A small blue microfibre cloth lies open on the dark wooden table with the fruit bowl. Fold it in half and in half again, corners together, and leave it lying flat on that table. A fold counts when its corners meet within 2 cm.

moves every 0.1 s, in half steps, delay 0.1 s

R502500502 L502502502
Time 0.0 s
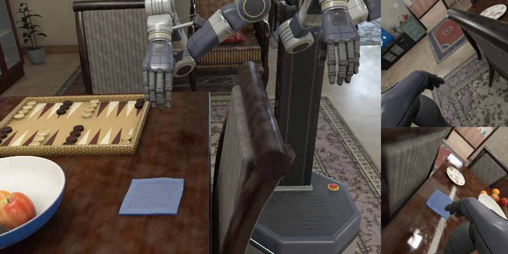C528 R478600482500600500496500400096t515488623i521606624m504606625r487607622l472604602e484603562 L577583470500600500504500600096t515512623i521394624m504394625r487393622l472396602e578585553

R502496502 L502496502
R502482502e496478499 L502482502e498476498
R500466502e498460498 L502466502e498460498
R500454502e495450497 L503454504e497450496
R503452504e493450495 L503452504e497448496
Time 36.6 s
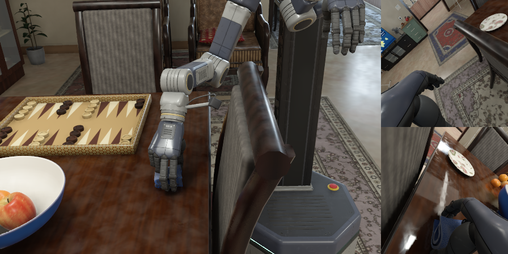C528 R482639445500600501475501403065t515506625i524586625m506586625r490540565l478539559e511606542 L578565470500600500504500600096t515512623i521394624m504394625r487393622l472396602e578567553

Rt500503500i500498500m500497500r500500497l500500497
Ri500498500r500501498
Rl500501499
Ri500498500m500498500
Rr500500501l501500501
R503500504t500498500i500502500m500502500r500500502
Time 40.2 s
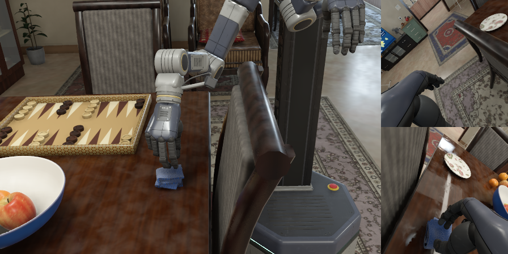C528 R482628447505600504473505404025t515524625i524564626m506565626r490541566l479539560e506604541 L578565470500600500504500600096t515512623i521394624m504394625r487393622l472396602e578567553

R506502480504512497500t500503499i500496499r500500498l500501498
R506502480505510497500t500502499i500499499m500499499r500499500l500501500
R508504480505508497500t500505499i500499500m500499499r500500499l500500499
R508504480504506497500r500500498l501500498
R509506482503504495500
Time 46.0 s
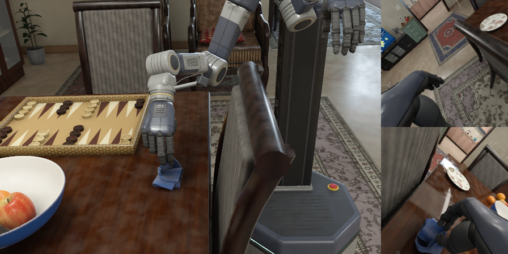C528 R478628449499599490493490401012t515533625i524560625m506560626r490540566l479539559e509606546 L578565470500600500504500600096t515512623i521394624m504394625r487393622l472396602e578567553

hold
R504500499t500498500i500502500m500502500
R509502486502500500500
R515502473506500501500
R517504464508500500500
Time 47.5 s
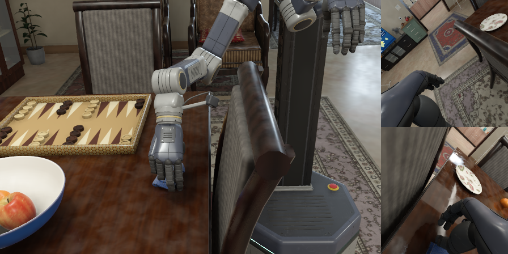C528 R483635434500600500493500400016t515531625i524562625m506562626r490540566l479539559e504600533 L578565470500600500504500600096t515512623i521394624m504394625r487393622l472396602e578567553

R489464515500510500500t500495500i500505500m500505500
R481464528
R475472540500504500500
R476482544
R480492541
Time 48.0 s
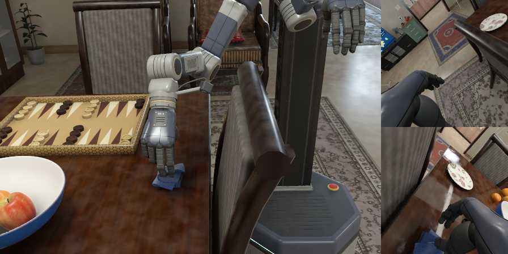C528 R478627441500600500488500401025t514527625i524567625m506567626r490540566l479539559e503601537 L578565470500600500504500600096t515512623i521394624m504394625r487393622l472396602e578567553

R489498525
hold
hold
R494512499500486500500t501498500i500502500m500502500
R487524498498476500500
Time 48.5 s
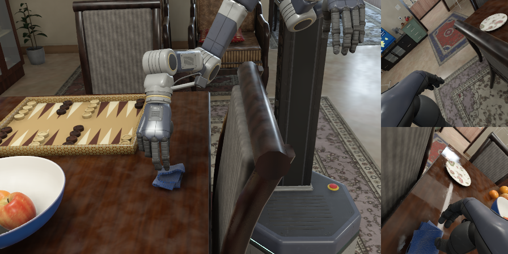C528 R476627444500600500489500401026t514526625i524567625m506567626r490540566l479539559e503601539 L578565470500600500504500600096t515512623i521394624m504394625r487393622l472396602e578567553

R490530500498480500500
R496532501500490502500
R500532500500496502500
R504528501
R502516502
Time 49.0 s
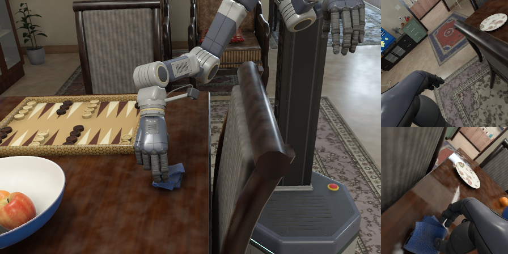C528 R474636444499600500502500400029t515525625i524569625m506569626r490540566l479539559e503601539 L578565470500600500504500600096t515512623i521394624m504394625r487393622l472396602e578567553

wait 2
Rt500499499
R502502502t500506500i500496500m500495500
Rt500506500i500495500m500494500
Rt500505500i500495500m500494500
Rt500505500i500495500m500494500
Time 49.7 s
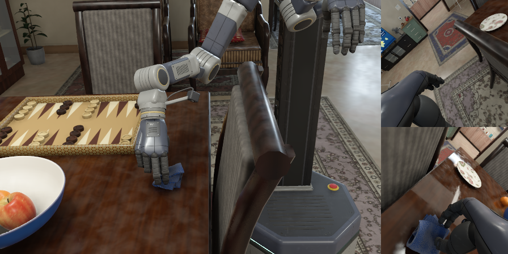C528 R474637444499600500502500400021t515529625i524565625m506564626r490540566l479539559e503601539 L578565470500600500504500600096t515512623i521394624m504394625r487393622l472396602e578567553

Rt500505500i500495500m500494500
Rt500505500i500495500m500494500
Rt500506500i500494500m500494500
Rt500507499i500494500m500493499
Rt500507499i499494500m500493499
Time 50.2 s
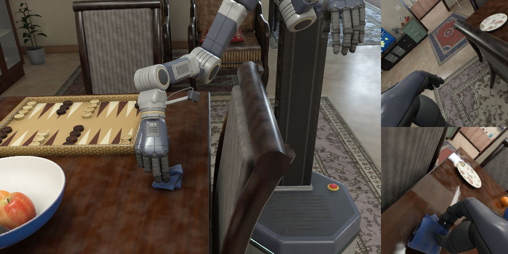C528 R474637444499600500502500400009t515533625i524558626m506556626r490540566l479539559e503601539 L578565470500600500504500600096t515512623i521394624m504394625r487393622l472396602e578567553

Rt500508499i499494500m500493499
Rt500503499i499493499m500492499
Ri500492498m499496498
Rt500510497i499495498m499494496
Rt501518495i498494497m499492495r500500497l500501498
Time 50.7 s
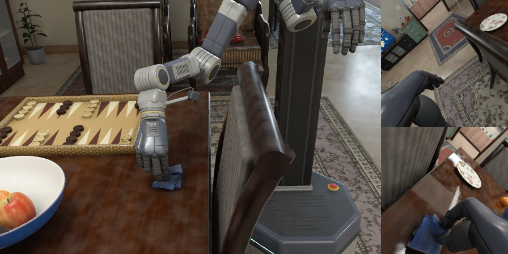C528 R474637444499600500502500400004t515533626i524551626m507552627r490540566l479539559e503601539 L578565470500600500504500600096t515512623i521394624m504394625r487393622l472396602e578567553

Rt502524492i497492496m499488494l501500497
Rt502524492i497490496r500500497l501501497
R502500502r500500497l501501498
R501486506494500499500r500500497l501500498
R500470510490500500500r500500497l500500498e497502515
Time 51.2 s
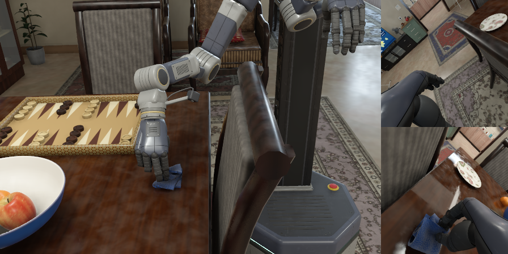C528 R474637444499600500502500400002t515535625i524552626m508553627r490540562l479540556e503601539 L578565470500600500504500600096t515512623i521394624m504394625r487393622l472396602e578567553

R500454510488500500500r500500497l500500498e495500517
R500442508485500499500l500500498
R499440506485500499500r500501497l500501498
R500440502488500500500l500501498
R500440500488500500500
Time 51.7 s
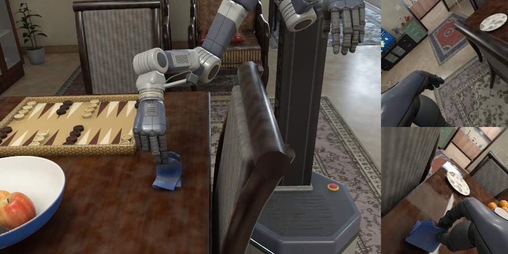C528 R474624445500599488502488401002t516536625i524552626m508553627r490540558l479540553e503602543 L578565470500600500504500600096t515512623i521394624m504394625r487393622l472396602e578567553

R497440496487500498500r499501499l500501499
R496442493489500498500
R500444488490500500500r499501499
R500446480488500500500r500502499
R499450474490500500500
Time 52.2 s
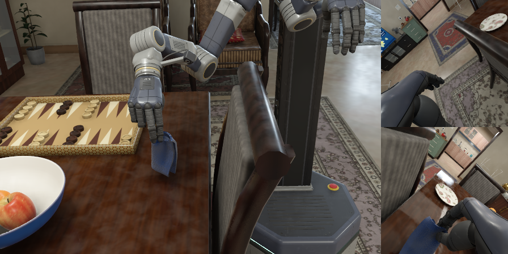C528 R473607443500597477502477403002t516536625i524552626m508553627r490542556l478542551e500600541 L578565470500600500504500600096t515512623i521394624m504394625r487393622l472396602e578567553

R499460474492500500500
R500468480492500500500
R500482490
R502496498
Re490492502
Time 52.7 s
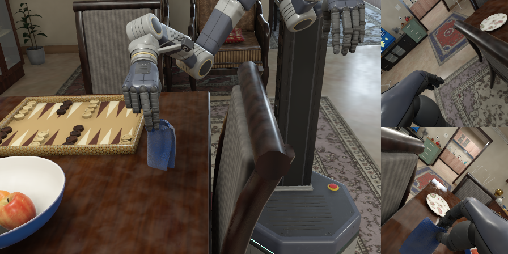C528 R472597437500595470502470405001t516536625i524552626m508554627r490543556l478542551e497596537 L578565470500600500504500600096t515512623i521394624m504394625r487393622l472396602e578567553

hold
hold
hold
hold
hold
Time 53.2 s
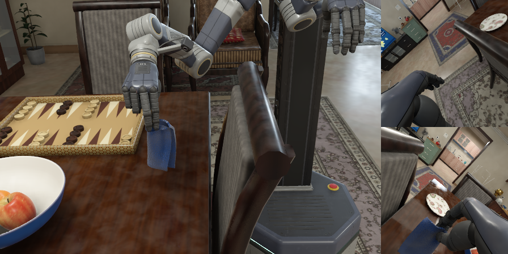C528 R472597436500595470502470405001t516536625i524552626m508554627r490543556l478542551e497596538 L578565470500600500504500600096t515512623i521394624m504394625r487393622l472396602e578567553

hold
hold
hold
hold
hold
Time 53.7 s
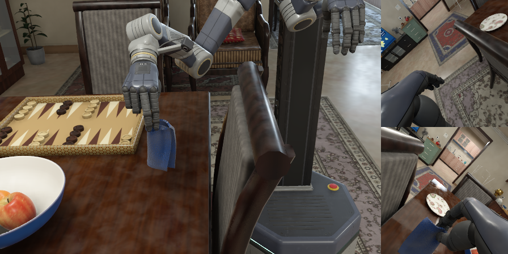C528 R472597437500595470502470405001t516536625i524552626m508554627r490543556l478542551e497596538 L578565470500600500504500600096t515512623i521394624m504394625r487393622l472396602e578567553

hold
hold
hold
hold
hold
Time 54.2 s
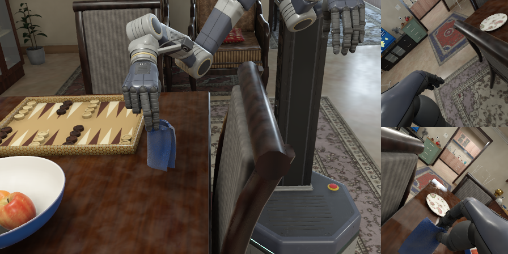C528 R472597437500595470502470405001t516536625i524552626m508554627r490543556l478542551e497596538 L578565470500600500504500600096t515512623i521394624m504394625r487393622l472396602e578567553

hold
hold
hold
hold
hold
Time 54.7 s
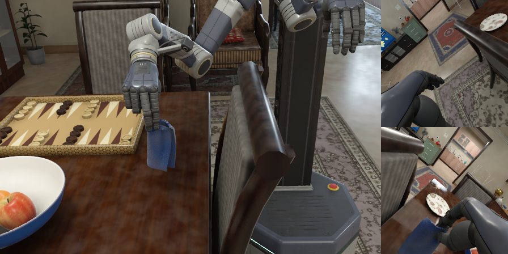C528 R472597437500595470502470405001t516536625i524552626m508554627r490543556l478542551e497596538 L578565470500600500504500600096t515512623i521394624m504394625r487393622l472396602e578567553

hold
hold
R502500500
R501502485498500500500
R500506469494500501500
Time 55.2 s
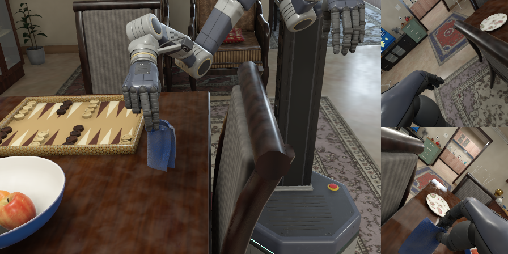C528 R472597436500595470502470405001t516536625i524552626m508554627r490543556l478542551e497596537 L578565470500600500504500600096t515512623i521394624m504394625r487393622l472396602e578567553

R497518456490500500500
R497530454485500499500
R499542474484500501500
R500552502484500501500
R500550522486500501500
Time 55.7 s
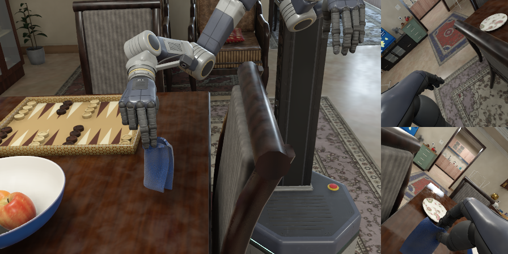C528 R471604426500592461502461408001t516537625i524552626m508554627r490543556l478542551e499597534 L578566470500600500504500600096t515512623i521394624m504394625r487393622l472396602e578567553

R500544533488500500500
R500538541490500500500
R501534545492500500500
R501534547494500499500
R501534547494500499500
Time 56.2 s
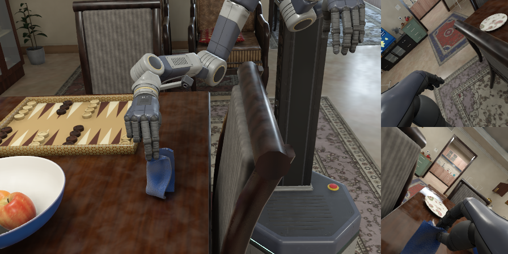C528 R471615434500587451502451413001t516537625i524552626m508554627r490543556l478542551e509606543 L578565470500600500504500600096t515512623i521394624m504394625r487393622l472396602e578567553

R501534545494498499500
R500534543494498501500
R500536541494500501500
R500536541494500499500
R500536541494500499500
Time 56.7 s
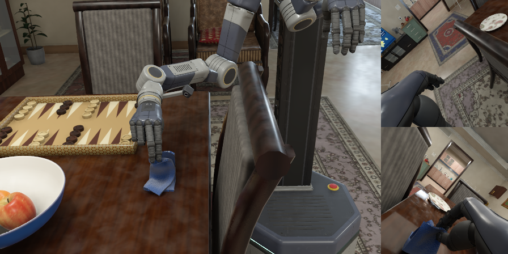C528 R471625446500584446502446416001t516537625i524552626m508554627r490543556l478542551e518611551 L578565470500600500504500600096t515512623i521394624m504394625r487393622l472396602e578567553

R500534539
R500530539
R501526536
R501520535
R500516531
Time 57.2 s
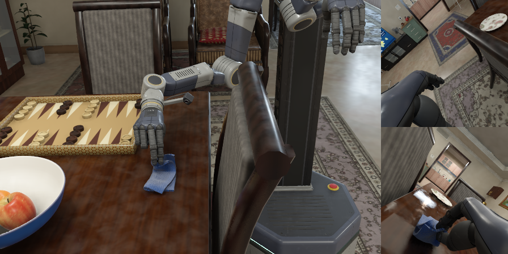C528 R470633456500583444502444417001t516537625i524552626m508554627r490543556l478542551e526613555 L578565470500600500504500600096t515512623i521394624m504394625r487393622l472396602e578567553

R500510518
hold
hold
R502500502
Rt501520492i497490496
R502500502498500500500t501513495i498496498m498494495r500499502l500499501
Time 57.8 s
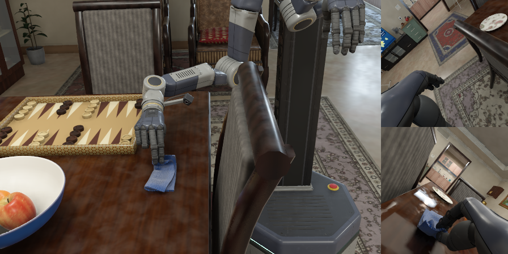C528 R470635460501583444502444417001t516537625i524552626m508554627r490543556l478542551e528614556 L578565470500600500504500600096t515512623i521394624m504394625r487393622l472396602e578567553

R501500504t500498498i500508500m499507498r500499504l501497503
Rt499489499i500510499m499515499r500497507l501498507
Rt500486500i500515499m498515499r500498508
Rt500488501i500512500r500499505l500500504
Rt500495500i500507500m499503499l500500502
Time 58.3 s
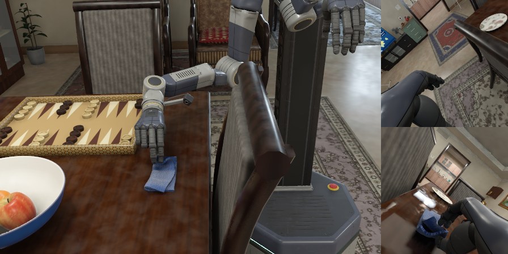C528 R470635461501582443502443418025t515527624i524565625m506568626r490540564l479539558e528614556 L578565470500600500504500600096t515512623i521394624m504394625r487393622l472396602e578567553

Rt500499500r500500501
Rr500500501
hold
R501500506
R502500508
R502502508
R502502508
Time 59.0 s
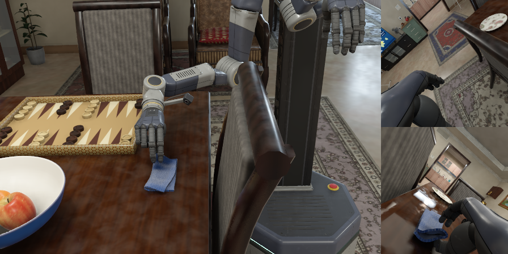C528 R470635462501582443502443418030t515524624i524569625m506570625r490540566l479539559e529614556 L578565470500600500504500600096t515512623i521394624m504394625r487393622l472396602e578567553

R502500510502500500500
R506500517506500501500
R511500524512500500500
R512500530518500500500
R511498534523500502500
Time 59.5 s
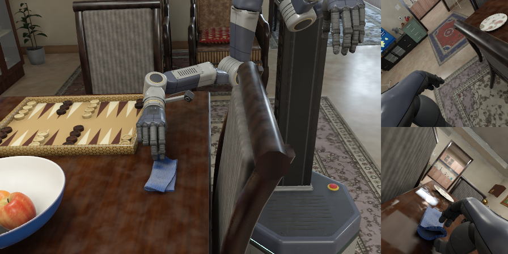C528 R472636466501586449502449414030t515524624i524569625m506570625r490540566l479539559e531615557 L578565470500600500504500600096t515512623i521394624m504394625r487393622l472396602e578567553

R511494534529500500500
R510488529533500500500e478498504
R506474501535500501500
R505462473535500501500
R505464452531500502500
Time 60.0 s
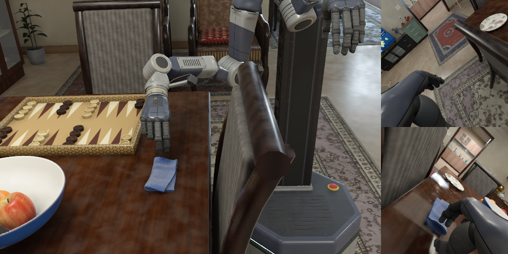C528 R474633473500596473502473404030t515524624i524569625m506569625r490540566l479539559e527614557 L578565470500600500504500600096t515512623i521394624m504394625r487393622l472396602e578567553

R503474444527502501500
R502484440522506500500
R500492441516510499500
R502496449510510500500
R502498461504510501500
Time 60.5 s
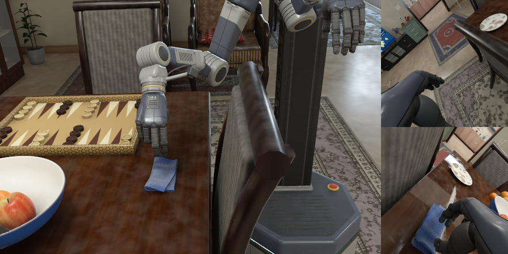C528 R474627458500600497498497400030t515524624i524569625m506569625r490540566l479539559e509606546 L578565470500600500504500600096t515512623i521394624m504394625r487393622l472396602e578567553

R502500479
hold
R501500504500500500500
hold
hold
